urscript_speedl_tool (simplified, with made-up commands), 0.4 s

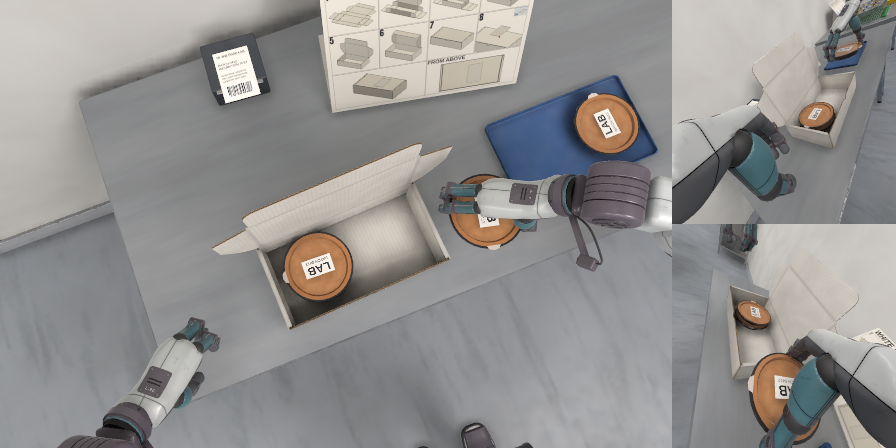R 279 930 188, -2 100 2, -96 -3 27, 119, tips 22 -19 148, 30 135 151, 6 134 152. L -224 886 -74, 10 99 4, -27 7 -96, 37, tips 21 -29 153, 30 -87 155, 6 -87 154. Base. Camera 1079, 0 98 18, 100 0 0

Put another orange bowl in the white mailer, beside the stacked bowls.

right: speedl(in_tool([0.134, 0.218, 0.011, 0.00, 0.00, -0.07]), a=5)
right: rq_move(4)
right: set_thumb([0.000, 0.009, 0.004])
right: set_index([-0.002, -0.008, 0.003])
right: set_middle([-0.001, -0.005, 0.001])
left: speedl(in_tool([0.000, 0.000, 0.000, 0.00, 0.00, 0.00]), a=5)
left: rq_move(175)
left: set_thumb([0.000, 0.000, 0.000])
left: set_index([0.000, 0.000, 0.000])
left: set_middle([0.000, 0.000, 0.000])
set_base([0.000, 0.000, 0.000])
